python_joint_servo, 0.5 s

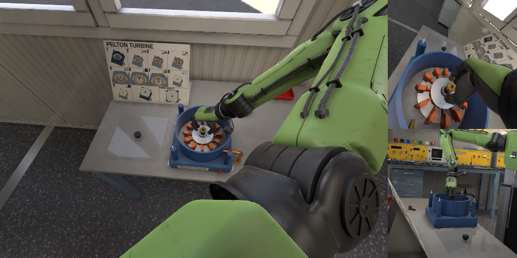R joints -51 107 127 -21 86, 372 -293 135, 0 0 -100, 90 44 0, 39, tips 15 20 124, 24 74 125, 6 74 125, -10 40 66. Torso joints 705. Base. Head -37 57. Camera 105 -42 707, 43 -33 -84, -61 -80 0
arm.servo_j([-0.892, 1.866, 2.219, -0.364, 1.502])
arm.gripper.move(0.039)
arm.move_thumb(0.015, 0.020, 0.124)
arm.move_index(0.024, 0.074, 0.125)
arm.move_middle(0.006, 0.074, 0.125)
arm.move_ring(-0.010, 0.040, 0.066)
torso.move(0.705)
base.move(0.000, 0.000, 0.000)
head.move(-0.651, 1.000)

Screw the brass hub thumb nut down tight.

arm.servo_j([-0.906, 1.929, 2.081, -0.017, 1.281])
